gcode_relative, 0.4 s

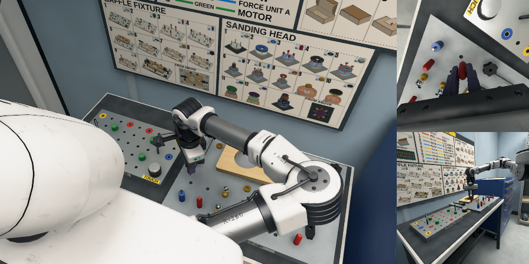R 614 43 103, 0 0 -100, 71 71 0, 16. Base. Camera 97 -208 887, 62 27 -74, 39 -92 0

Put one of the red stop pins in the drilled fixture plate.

G91 G1 X27.4 Y61.9 Z51.5 A0.0 B0.0 C0.0 S6.8
